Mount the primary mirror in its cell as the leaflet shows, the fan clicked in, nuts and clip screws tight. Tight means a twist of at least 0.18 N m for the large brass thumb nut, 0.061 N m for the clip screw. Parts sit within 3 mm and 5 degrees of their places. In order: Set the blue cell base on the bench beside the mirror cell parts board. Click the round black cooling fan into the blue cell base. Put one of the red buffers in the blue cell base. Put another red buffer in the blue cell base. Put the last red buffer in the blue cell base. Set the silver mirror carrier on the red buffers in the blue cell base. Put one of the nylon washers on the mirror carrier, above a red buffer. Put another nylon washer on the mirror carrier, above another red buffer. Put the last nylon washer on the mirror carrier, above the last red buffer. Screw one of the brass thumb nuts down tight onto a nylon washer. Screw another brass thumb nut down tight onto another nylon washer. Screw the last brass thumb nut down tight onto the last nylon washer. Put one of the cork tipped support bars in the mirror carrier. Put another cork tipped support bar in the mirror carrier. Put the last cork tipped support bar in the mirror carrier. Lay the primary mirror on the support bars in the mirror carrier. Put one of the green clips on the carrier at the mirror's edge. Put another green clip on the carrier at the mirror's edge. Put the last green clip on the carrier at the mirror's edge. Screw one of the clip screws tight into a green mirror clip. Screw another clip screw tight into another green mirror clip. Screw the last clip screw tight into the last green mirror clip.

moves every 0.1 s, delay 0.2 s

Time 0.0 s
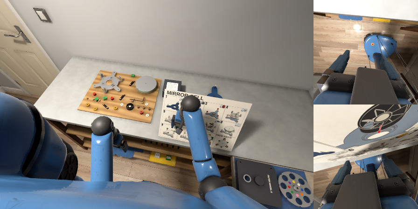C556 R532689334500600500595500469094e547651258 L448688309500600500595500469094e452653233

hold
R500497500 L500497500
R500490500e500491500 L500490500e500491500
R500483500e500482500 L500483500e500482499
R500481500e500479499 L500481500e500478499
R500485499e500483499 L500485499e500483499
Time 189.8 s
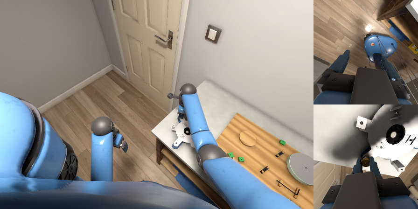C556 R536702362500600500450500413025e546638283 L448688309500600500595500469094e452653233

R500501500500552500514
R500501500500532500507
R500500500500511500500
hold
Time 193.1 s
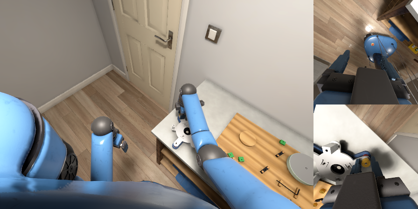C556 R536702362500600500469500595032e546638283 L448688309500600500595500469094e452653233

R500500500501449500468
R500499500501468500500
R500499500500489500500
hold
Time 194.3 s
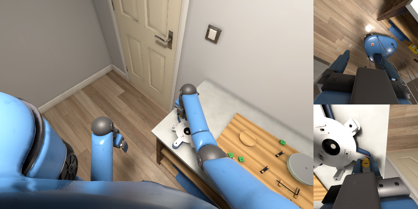C556 R536702362500600500438500578025e546638282 L448688309500600500595500469094e452653233

R501500500500554500500
R501500500500554500500
R501500500500555500500
R500500500500555500500
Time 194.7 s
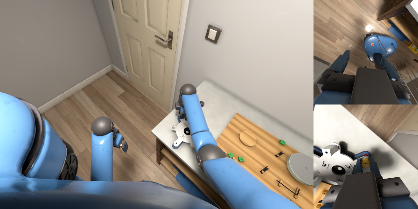C556 R536702362500600500515500599025e546638282 L448688309500600500595500469094e452653233

R500500500500554500500
R500500499500554500500
R500499499500554500500
R500499499500554500500
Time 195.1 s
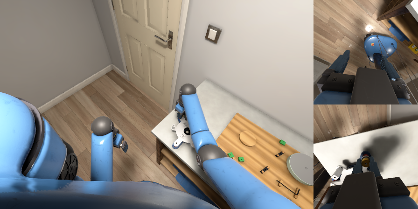C556 R536702362500600500577500563025e546638283 L448688309500600500595500469094e452653233

R500499499500554500500
R500499499500555500500
R500499499500555500500
R500499499500555500500
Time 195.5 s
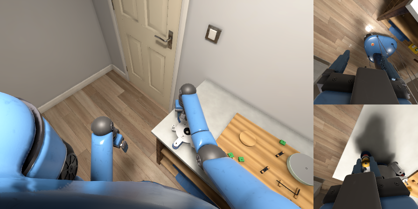C556 R536702361500600500597499476025e546638282 L448688309500600500595500469094e452653233

R500499500501555500500
R500500500501556500500
R500500500500556500500
R500500500500555501500
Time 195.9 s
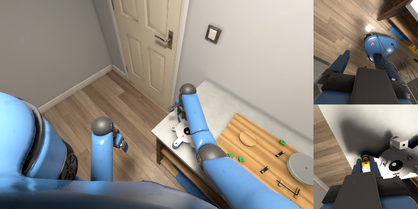C556 R536702361500600500548500412026e546638282 L448688309500600500595500469094e452653233

R501500500500555501500
R501500500500556500500
R500499500500553500500
R499499500500533500500
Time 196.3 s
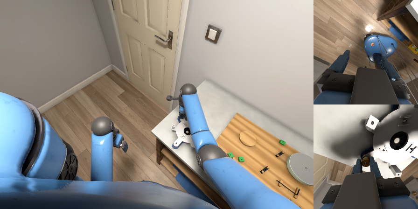C556 R536702361499600500478500402025e546638282 L448688309500600500595500469094e452653233

hold
hold
hold
hold
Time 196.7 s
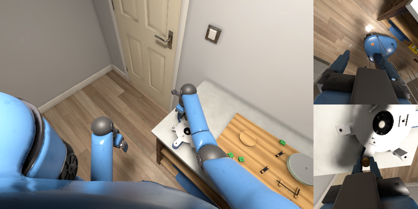C556 R536702361500600500434500425025e546638282 L448688309500600500595500469094e452653233

hold
hold
hold
R500499499500501500515
R500499499500501500510
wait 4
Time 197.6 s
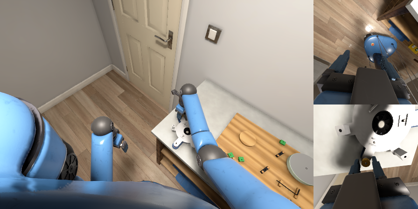C556 R536702361500600500433500425036e546638282 L448688309500600500595500469094e452653233

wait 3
R499491500
R501483498500499500500
R508482489500496500500
R516486478500492500500
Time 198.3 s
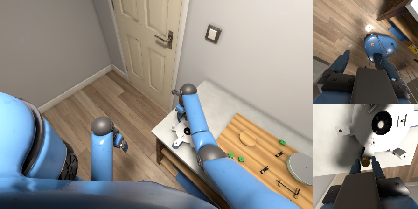C556 R535700361500600500433500425035e546638282 L448688309500600500595500469094e452653233

R523490468500483500500
R528494461500474500503
R530497459499468500500
R530499459499465499500
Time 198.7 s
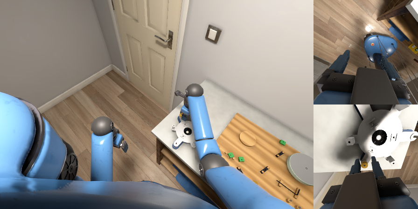C556 R543693351499600501449500414035e551647269 L448688309500600500595500469094e452653233

R529500459500463499500
R529502459500463500500
R530504459499463500500
R530506459499463499500
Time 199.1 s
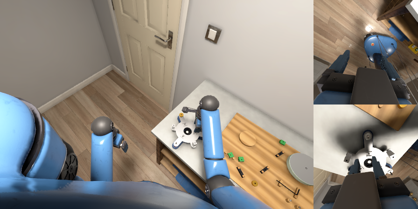C556 R556693333500600501500501400038e555654253 L448688309500600500595500469094e452653233

R529508459499463499500
R529510460499464499500
R528513463499465499500
R525516466500468500500
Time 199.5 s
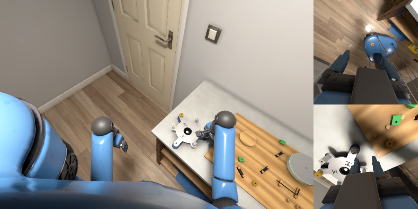C556 R569695315500600500554500416038e555657237 L448688309500600500595500469094e452653233

R518516475500476500500
R511514484500485499500
R505508493499493499500
hold
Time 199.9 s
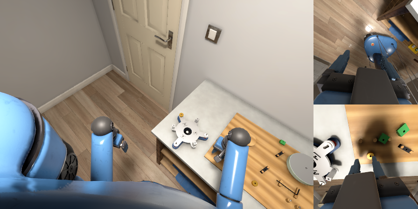C556 R579702302499600500584501445038e553657227 L448688309500600500595500469094e452653233

hold
hold
hold
hold
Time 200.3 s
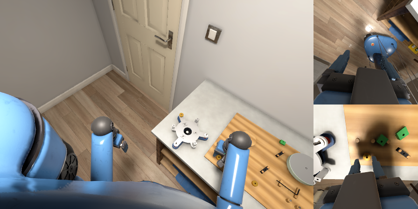C556 R579703301500600499586500448038e553657227 L448688309500600500595500469094e452653233

hold
R501501500500487500500
R501502500500475500500
R501503500500471500500
R501503500500471500500
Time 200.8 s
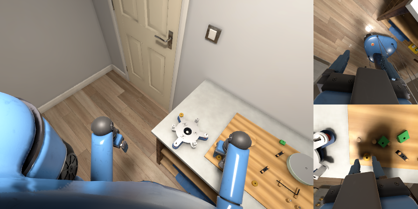C556 R580704301500600499592500460038e553657227 L448688309500600500595500469094e452653233

R502503500500471500500
R501502500501470500500
R501502500501470500500
R501503500500471500500
